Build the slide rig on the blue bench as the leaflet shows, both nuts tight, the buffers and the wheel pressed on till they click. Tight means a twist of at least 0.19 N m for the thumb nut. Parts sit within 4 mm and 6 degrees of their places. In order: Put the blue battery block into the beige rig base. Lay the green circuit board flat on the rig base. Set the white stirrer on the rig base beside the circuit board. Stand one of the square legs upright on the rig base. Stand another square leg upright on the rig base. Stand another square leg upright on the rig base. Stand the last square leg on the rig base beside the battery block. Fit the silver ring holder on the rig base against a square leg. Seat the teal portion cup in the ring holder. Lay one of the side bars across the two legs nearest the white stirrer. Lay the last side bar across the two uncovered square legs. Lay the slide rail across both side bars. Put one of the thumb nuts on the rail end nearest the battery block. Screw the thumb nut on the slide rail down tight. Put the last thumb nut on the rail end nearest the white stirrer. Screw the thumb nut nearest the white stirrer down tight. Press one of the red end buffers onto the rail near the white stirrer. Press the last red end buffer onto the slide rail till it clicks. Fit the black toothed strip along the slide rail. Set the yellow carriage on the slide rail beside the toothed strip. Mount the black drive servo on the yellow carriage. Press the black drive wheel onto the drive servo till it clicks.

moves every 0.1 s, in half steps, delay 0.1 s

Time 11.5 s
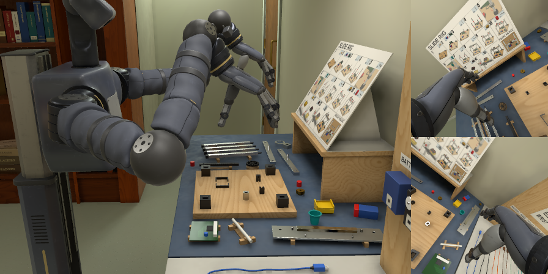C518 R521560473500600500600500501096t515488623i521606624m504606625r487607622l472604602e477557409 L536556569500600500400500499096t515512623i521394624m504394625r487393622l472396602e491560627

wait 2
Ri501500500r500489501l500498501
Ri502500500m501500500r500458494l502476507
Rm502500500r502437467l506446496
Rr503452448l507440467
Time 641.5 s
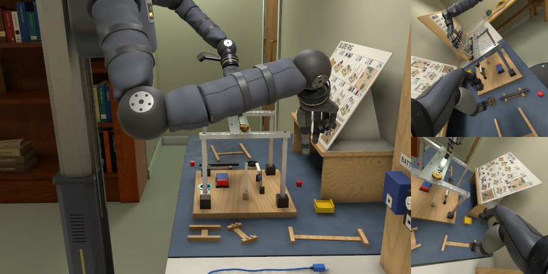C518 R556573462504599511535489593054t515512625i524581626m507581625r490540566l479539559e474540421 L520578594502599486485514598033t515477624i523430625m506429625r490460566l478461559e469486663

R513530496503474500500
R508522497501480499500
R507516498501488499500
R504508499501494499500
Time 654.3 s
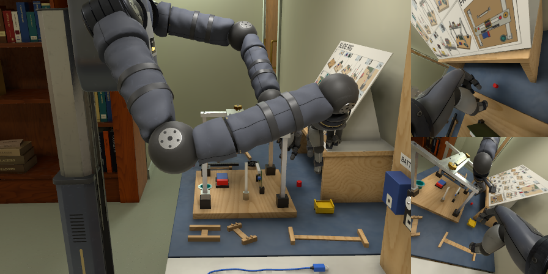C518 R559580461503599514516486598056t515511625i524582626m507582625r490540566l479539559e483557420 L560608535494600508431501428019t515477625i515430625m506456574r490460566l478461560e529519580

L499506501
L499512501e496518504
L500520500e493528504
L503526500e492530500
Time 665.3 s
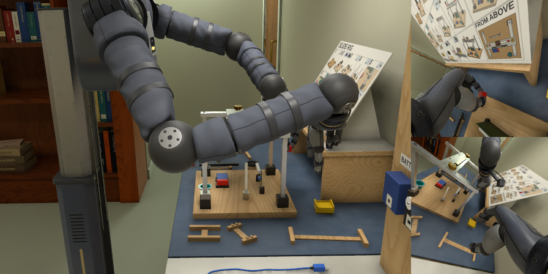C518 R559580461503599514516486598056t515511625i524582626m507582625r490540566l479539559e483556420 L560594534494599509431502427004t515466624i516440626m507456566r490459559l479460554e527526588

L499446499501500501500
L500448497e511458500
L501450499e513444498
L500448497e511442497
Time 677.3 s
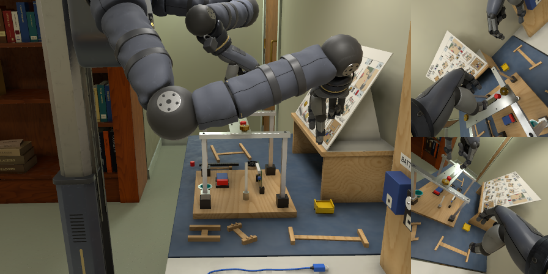C518 R559561461503599514516486598056t515511625i524582626m507582625r490540566l479539559e483538419 L522550506501597525400501499019t515476625i515430626m506456574r490459566l479461559e528497568

R499474499e497464503 L499474501e500466500
R499490501
hold
R501500501
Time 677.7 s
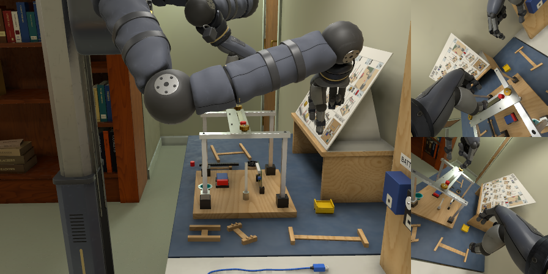C518 R559558461502599514516486598056t515511625i524582626m507582625r490540566l479539559e483534420 L522547506501597525400501499019t515476625i515430626m506456574r490459566l479461559e528493568

hold
L500498500
L500498503499502499500
L500502514497506500500
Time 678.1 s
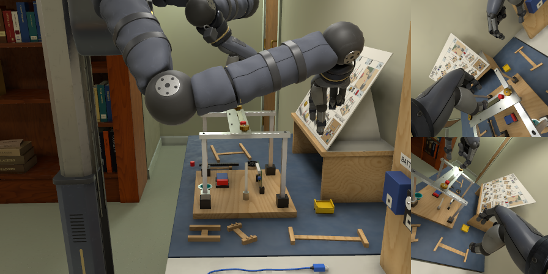C518 R559558461503599514516486598056t515511625i524582626m507582625r490540566l479539559e483534420 L522546506501597525400501499019t515476625i515430626m506456574r490459566l479461559e528493568

L503506531493512502500
L508510552489520503500e514470580
L511512569485526504500e510460605
L511514575485526504500e502474622
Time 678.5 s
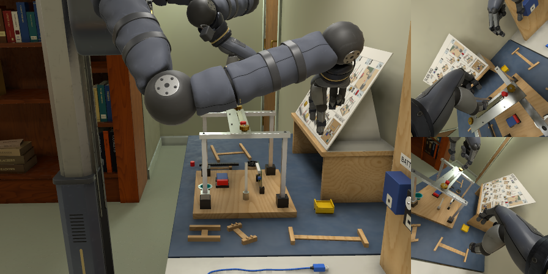C518 R559558461503599514516486598056t515511625i524582626m507582625r490540566l479539559e483534420 L524549516503599517401500513019t515476625i515430626m506456574r490459566l479461559e530488584

L511516572486526506500e488496630
L511516566486526506500e474510633
L509520565485528504500e461508635
L508518569485528504500e448496631
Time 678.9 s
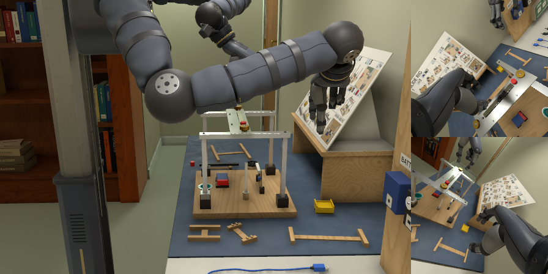C518 R559558461503599514516486598056t515511625i524582626m507582625r490540566l479539559e483534420 L526553531501600505406499533019t515476625i515430626m506456574r490459566l479461559e525489613

L505512569489528503500
L504508565494530503500
L501508559499530501500
L499510555500530500500
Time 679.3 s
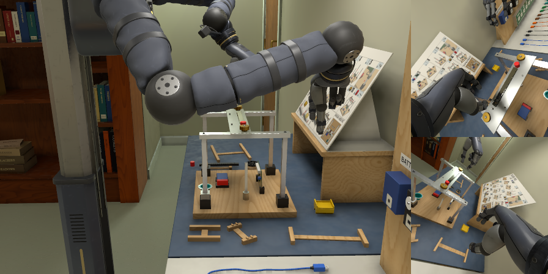C518 R559557461503599514516486598056t515511625i524582626m507582625r490540566l479539559e483534420 L527555545500600500415500553019t515476625i515430626m506456574r490459566l479461559e512485636

L498510554500530500500e442474566
L498510554499530501500e443470556
L498510557499532501500
L497510558500532500500
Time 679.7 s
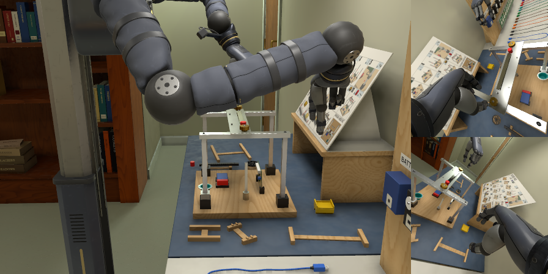C518 R559558461503599514516486598056t515511625i524582626m507582625r490540566l479539559e483534420 L526558557500600500430500572019t515476625i515430626m506456574r490459566l479461559e499480649

L495508557500530500500e445478536
L495512557501530501500e448482533
L497514555500532500500e454486525
L494522550500532500500e464492520
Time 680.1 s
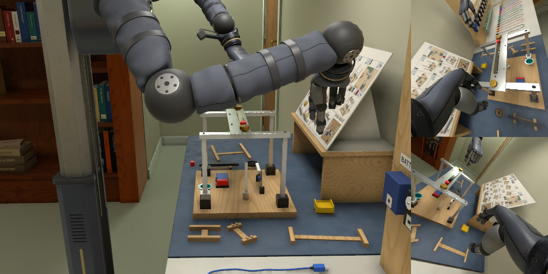C518 R559558461503599514516486598056t515511625i524582626m507582625r490540566l479539559e483534420 L525560569500600500449500586019t515476625i515430626m506456574r490459566l479461559e487475656

L488530544500530500500e471500516
L477542541500528500500e472516515
L469554537500526500500e470532513
L465558533500526500500e473538510
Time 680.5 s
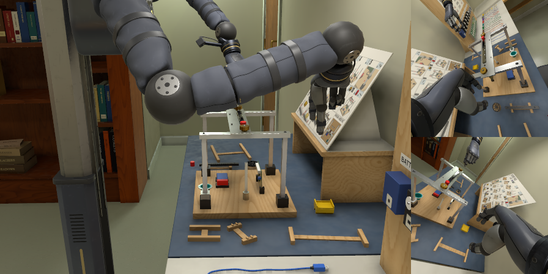C518 R559558461503599514516486598056t515511625i524582626m507582625r490540566l479539559e483534420 L521569578500600500468500595019t515476625i515430626m506456574r490459566l479461559e481479660

L465562530500528500500e479540507
L467562532501528499500e480536506
L469562532501526499500e486532503
L469560532500526500500
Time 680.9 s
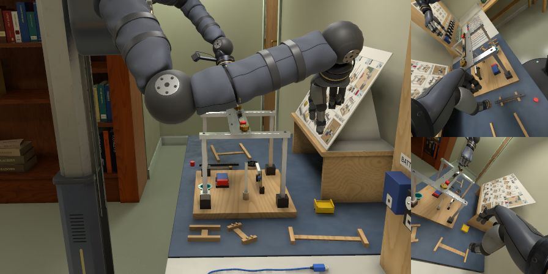C518 R559557461503599514516486598056t515511625i524582626m507582625r490540566l479539559e483534420 L513583585500600500487500599019t515476625i515430626m506456574r490459566l479461559e477487661

L466560529500526500500
L456556516500520500500
L445554505500512500500
L439554499500510500500
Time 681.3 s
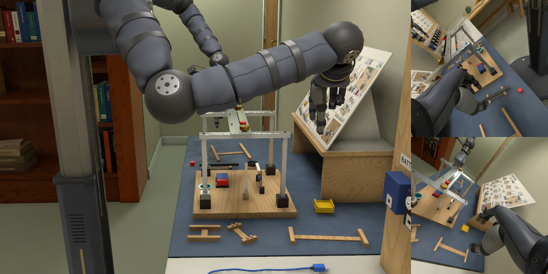C518 R559558461503599514516486598056t515511625i524582626m507582625r490540566l479539559e483534420 L504595589500600500501500600019t515476625i515430626m506456574r490459566l479461559e476492660

L441554498500510500500
L445552497501508499500
L448552496501508499500
L453556496500508500500
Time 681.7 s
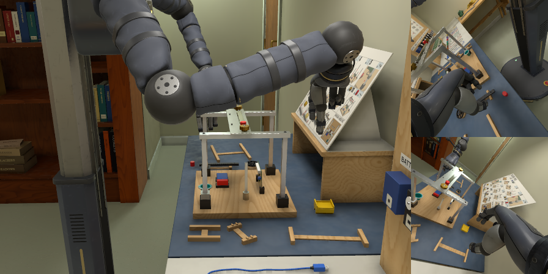C518 R559558461503599514516486598056t515511625i524582626m507582625r490540566l479539559e483534420 L492607588500600501508499600019t515476625i515430626m506456574r490459566l479461559e477498659

L459558499500506500500
L472556500
L483548503
L490538504
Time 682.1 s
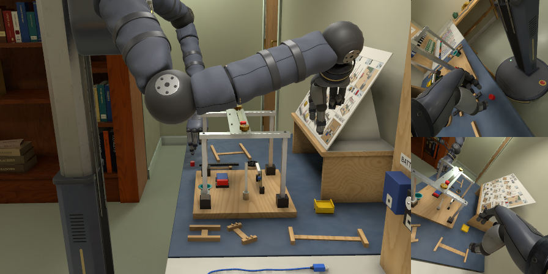C518 R559558461503599514516486598056t515511625i524582626m507582625r490540566l479539559e483534420 L485619588500600501511500599019t515476625i515430626m506456574r490459566l479461559e476507656

L496526504
L499512501
L500504500
hold
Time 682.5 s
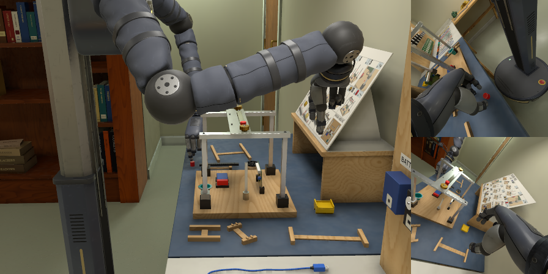C518 R559558461503599514516486598056t515511625i524582626m507582625r490540566l479539559e483534420 L484623589500600500511500599019t515476625i515430626m506456574r490459566l479461559e475510655

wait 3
L499504499
L500510497t500499500i500501500
L500518497
L500522497i500502500
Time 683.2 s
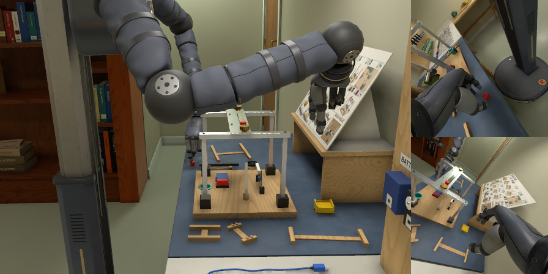C518 R559558461503599514516486598056t515511625i524582626m507582625r490540566l479539559e483534420 L485624588500600500511500599018t515476625i515430626m506456574r490459566l479461559e475512654

L499520499
L500516500
L500510500
L500506500
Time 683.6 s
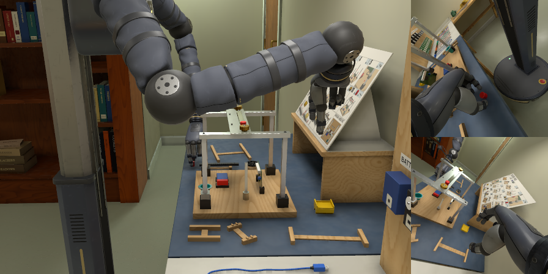C518 R559558461503599514516486598056t515511625i524582626m507582625r490540566l479539559e483534420 L485628588500600500511500599017t515476625i516432626m506456574r490459566l479461559e475515653

hold
hold
hold
Lt500494500i500507500
hold
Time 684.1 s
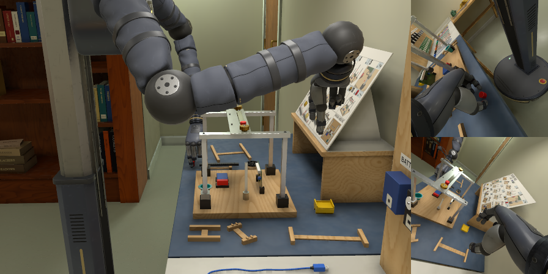C518 R559558461503599514516486598056t515511625i524582626m507582625r490540566l479539559e483534420 L485629588500600500511499599016t515475625i516432626m506456574r490459566l479461559e474515653

Lt500494500i500507500
Lt499495500i500507500
Lt500495500i501507500
Lt500498499i501504499
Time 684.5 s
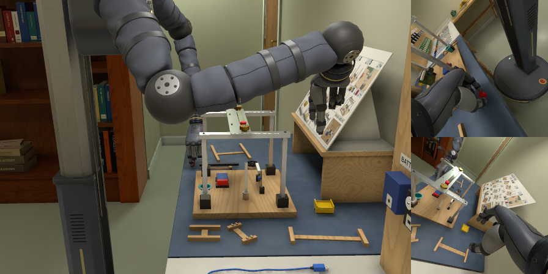C518 R559558461503599514516486598056t515511625i524582626m507582625r490540566l479539559e483534420 L485629588500600500511500599006t515469625i515440627m506456574r490459566l479461559e474515653

L500502500t501493498i501507497m500500498r500500498l500500499
Lm500500497r500500497l500500497
Lt501491498i501508498m500500497r500500497
Lt501492498m500500497r500500497l501500498
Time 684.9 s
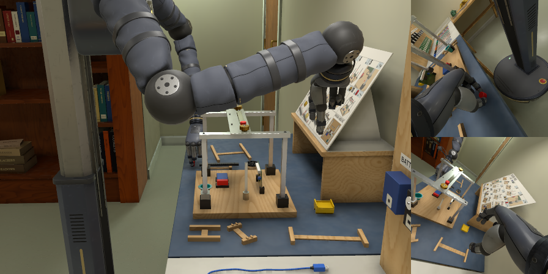C518 R559558461503599514516486598056t515511625i524582626m507582625r490540566l479539559e483534420 L485629588500600501511499599005t515468625i516442626m506456572r490459564l478461557e474515653

Lm500500497r500500497l501499498
hold
L500500500m500500497r500499498l500499498
L500494500
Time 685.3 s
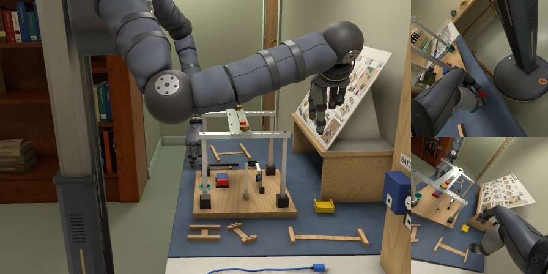C518 R559558461503599514516486598056t515511625i524582626m507582625r490540566l479539559e483534420 L485629588500600500511499599005t515468625i516442626m506456569r490459561l479460555e475515653

L500482500
L500466500e510470513
L499450499e513458515
L504440499499498501500e509452517
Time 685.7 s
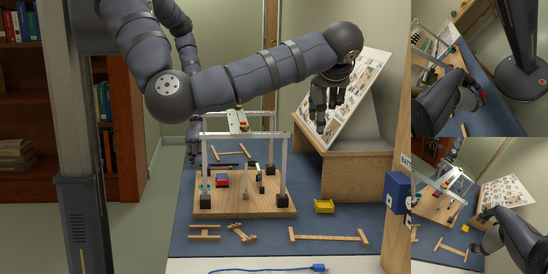C518 R559558461503599514516486598056t515511625i524582626m507582625r490540566l479539559e483534420 L485624588500600501511499599005t515468625i516442626m506456567r490458560l479459554e476509655

L513440501499494501500e499452518
L518442504500490500500e483460520
L521446504500490500500e478464520
L524446504500490500500
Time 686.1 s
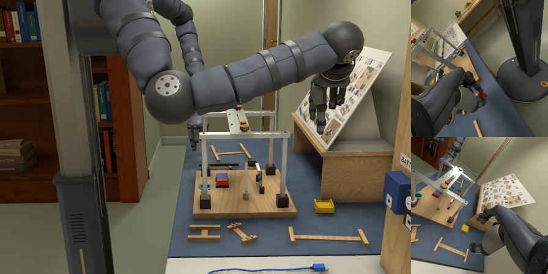C518 R559558461503599514516486598056t515511625i524582626m507582625r490540566l479539559e483534420 L488611589500600500506500600005t515468625i516442626m506456567r490458560l479459554e474500659

L528446502500490500500
L531448502501486501500
L535452498500482500500
L540452494500480500500
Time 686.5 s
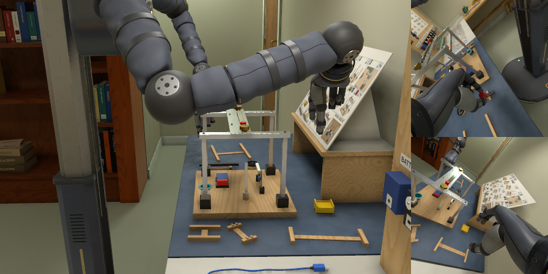C518 R559558461503599514516486598056t515511625i524582626m507582625r490540566l479539559e483534420 L494599589500600501496499600005t515468625i516442626m506456567r490458560l479459554e470493662

L541452495500478500500
L541452495500478500500
L540452494500478500500
L539452491500478500500
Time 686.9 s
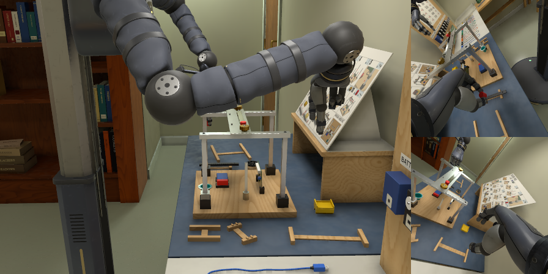C518 R559558461503599514516486598056t515511625i524582626m507582625r490540566l479539559e483534420 L503588588500600500480500598005t515468625i516442626m506456567r490458560l479459554e467490663

L538456492500478500500
L538456492500480500500
L535454492500480500500
L534456491500478500500
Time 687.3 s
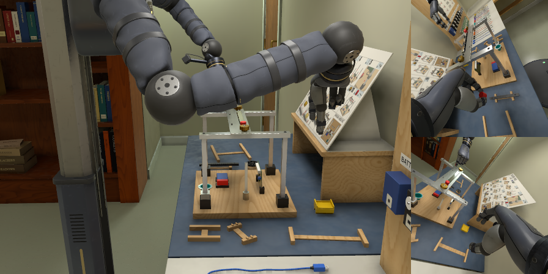C518 R559558461503599514516486598056t515511625i524582626m507582625r490540566l479539559e483534420 L511578586500600500465500594005t515468625i516442626m506456567r490458560l479459554e466487664

L530460487500474500500
L525466483500472500500
L519470477500472500500
L518474476500472500500
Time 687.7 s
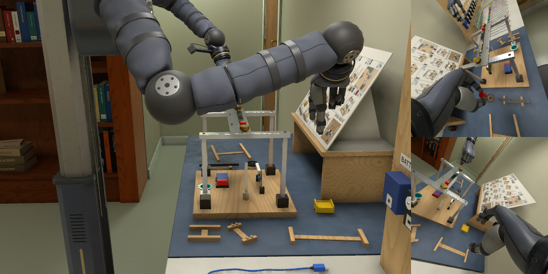C518 R559558461503599514516486598056t515511625i524582626m507582625r490540566l479539559e483534420 L517570583500600501447499585005t515468625i516442626m506456567r490458560l479459554e467487664

L518474476500472500500
L517476474500472500500
L518480473500470500500e531508491
L518480473499470499500
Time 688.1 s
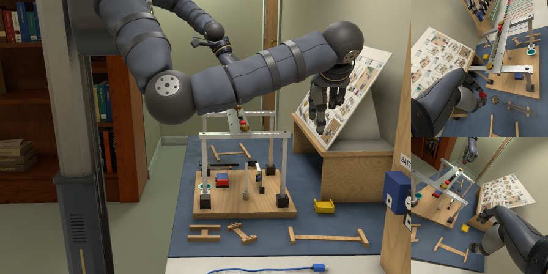C518 R559558461503599514516486598056t515511625i524582626m507582625r490540566l479539559e483534420 L521565578500600501430499572005t515468625i516442626m506456567r490458560l479459554e472489662

L518480473499472499500
L518480473500472500500
L519476474500470500500
L518478476500470500500
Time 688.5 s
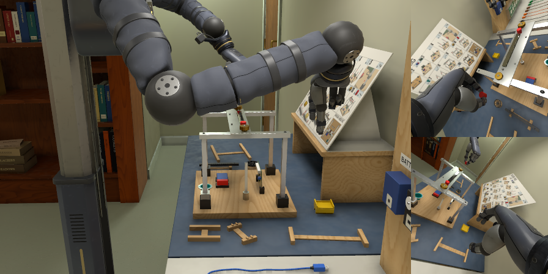C518 R559558461503599514516486598056t515511625i524582626m507582625r490540566l479539559e483534420 L526560572500600500416500555005t515468625i516442626m506456567r490458560l479459554e480492659

L514480474500472500500
L507488473500472500500
L500498475500472500500
L494506475500472500500
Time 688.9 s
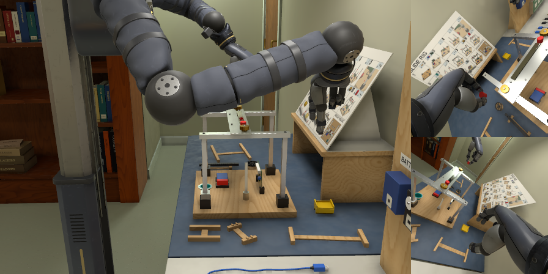C518 R559558461503599514516486598056t515511625i524582626m507582625r490540566l479539559e483534420 L528557566500600500406500535005t515468625i516442626m506456567r490458560l479459554e489497653

L494506475500472500500
L495506476500472500500e545528457
L497506475501472501500e545526454
L497506475503472500500e542530451
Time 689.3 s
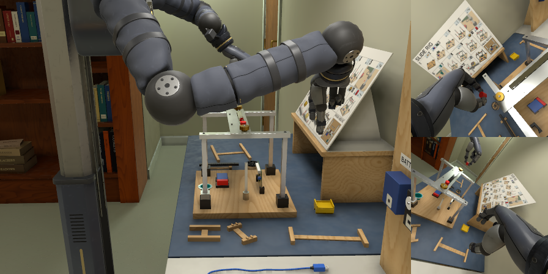C518 R559558461503599514516486598056t515511625i524582626m507582625r490540566l479539559e483534420 L527558561500600499401500514005t515468625i516442626m506456567r490458560l479459554e498504645

L495506473501472499500e542528448
L494508475500472500500e540524447
L495506476500472500500e535526447
L497506477500472500500e529530447
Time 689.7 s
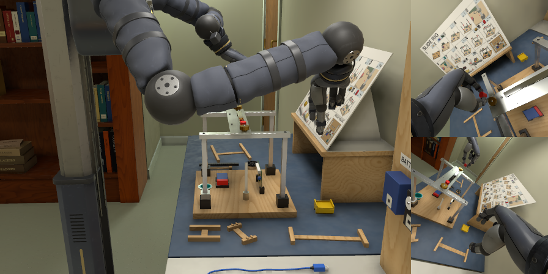C518 R559558461503599514516486598056t515511625i524582626m507582625r490540566l479539559e483534420 L526560555500600500400500493005t515468625i516442626m506456567r490458560l479459554e507510633

L497508477500470500500e525532446
L494514477501476501500e516530452
L488524480501488501500
L487528485
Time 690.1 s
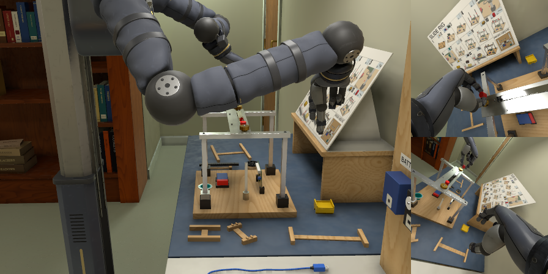C518 R559557461503599514516486598056t515511625i524582626m507582625r490540566l479539559e483534420 L525562550500600500403500474005t515468625i516442626m506456567r490458560l479459554e510516624

L489522489
L494512494
hold
hold
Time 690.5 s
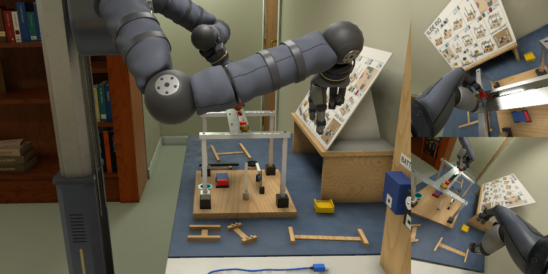C518 R559558461503599514516486598056t515511625i524582626m507582625r490540566l479539559e483534420 L523566548500600500404500473005t515468625i516442626m506456567r490458560l479459554e510518622

hold
L497502500500500497500
L497502500500500494500
L497504500501500493500
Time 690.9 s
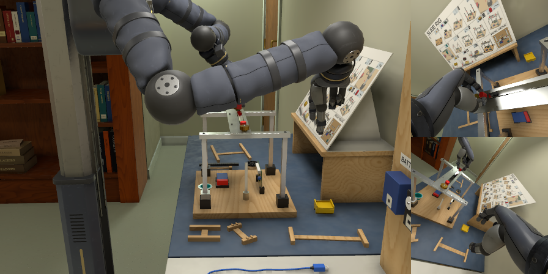C518 R559558461503599514516486598056t515511625i524582626m507582625r490540566l479539559e483534420 L523567548502600500404502474005t515468625i516442626m506456567r490458560l479459554e509519622

L496504501501498493500
hold
hold
hold
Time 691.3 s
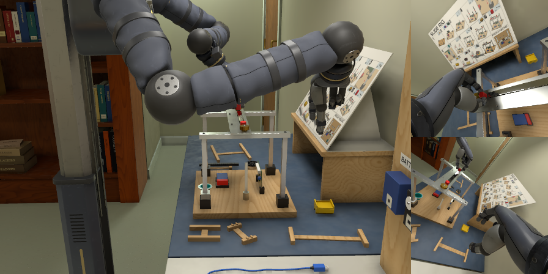C518 R559558461503599514516486598056t515511625i524582626m507582625r490540566l479539559e483534420 L523567548505600501404505473005t515468625i516442626m506456567r490458560l479459554e509520621

L501502501
hold
L500504500
L500506500
L500506500
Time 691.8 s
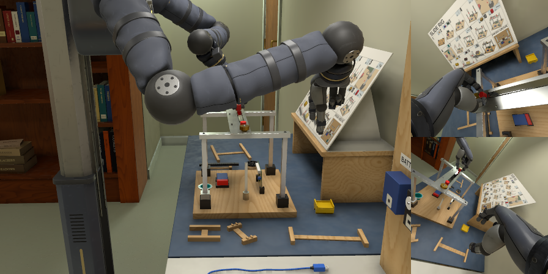C518 R559558461503599514516486598056t515511625i524582626m507582625r490540566l479539559e483534420 L523568548505600501404505473005t515468625i516442626m506456567r490458560l479459554e509520621

L500504500
L500504500
hold
hold
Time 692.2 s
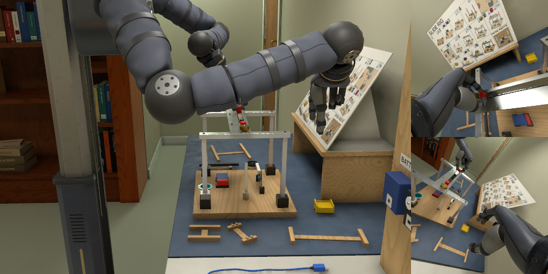C518 R559558461503599514516486598056t515511625i524582626m507582625r490540566l479539559e483534420 L523569548505600501404505473005t515468625i516442626m506456567r490458560l479459554e509520621

L500500500
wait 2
Lt502486496i502514495
L499500499t503478492i504522490m500500499r500500499
L497502500t504473489i505527487m500500498r500499498l500500498
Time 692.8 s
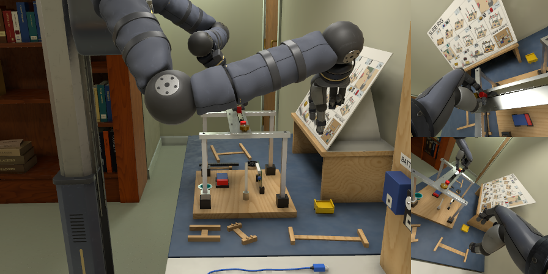C518 R559558461503599514516486598056t515511625i524582626m507582625r490540566l479539559e483534420 L523569548505600501404505473004t516468625i516443626m506456567r490458560l479459554e509520621

L499506501i505526488m500500497r500499497
L499506501l500499498
Lm500499498
L499506499r499499499
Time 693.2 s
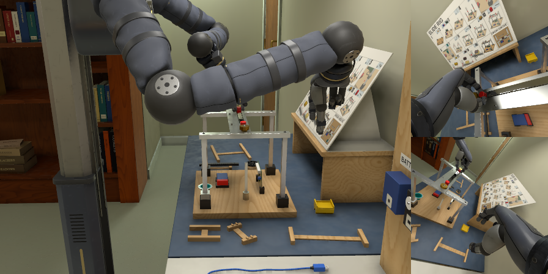C518 R559558461503599514516486598056t515511625i524582626m507582625r490540566l479539559e483534420 L523570548505600500404505473003t516467624i516442626m506455564r490458557l478458551e509521621

L500508500
L499508501
L499510501
L499510501500500500500
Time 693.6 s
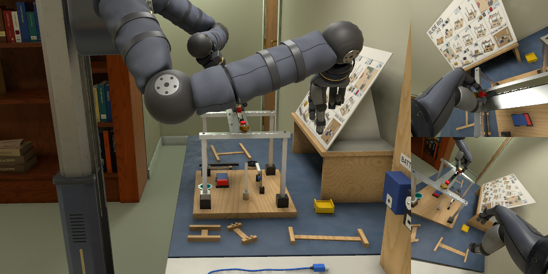C518 R559557461503599514516486598056t515511625i524582626m507582625r490540566l479539559e483534420 L523570548505600500404505473003t516466624i516442626m506454563r489457556l478458551e508521621

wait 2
Lt501481493i504521491m500500499r500500499
L500506503t501485496i503517494
L500504503t500489497i502513495
L500502500t501491497i502511496
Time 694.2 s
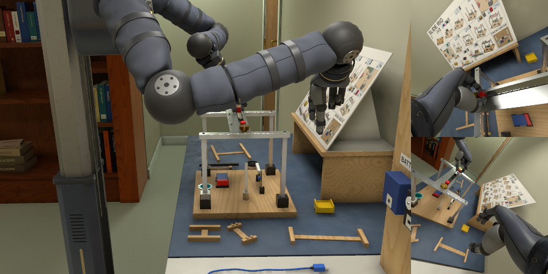C518 R559558461503599514516486598056t515511625i524582626m507582625r490540566l479539559e483534420 L523570549505600500404505473004t516467625i516442626m506454563r490457556l478458551e508521621

Lt500492498i501509497
Lt500493499i501508498m500501501r500500501
Lt500494499i501507498m500501502r500501502l500501501
Li501507498m500501503r500501502l501501502
Lt500495499i501507498m500501503r500501502l501501502
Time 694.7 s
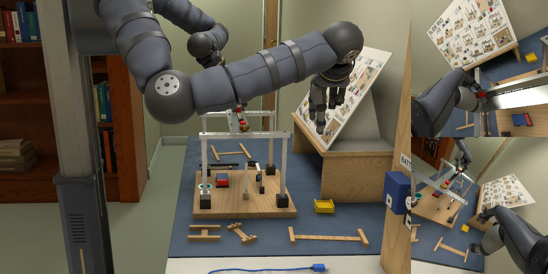C518 R559558461503599514516486598056t515511625i524582626m507582625r490540566l479539559e483534420 L523570548505600500404505473004t516468625i516441626m506456565r490458558l478459552e508521621

Li501506498m500500503r500501502l501501502
L500502500t500496499m500500503r500500502l500501502
L500500500r500500502
L500498500l500500501
Li501505499m500500501
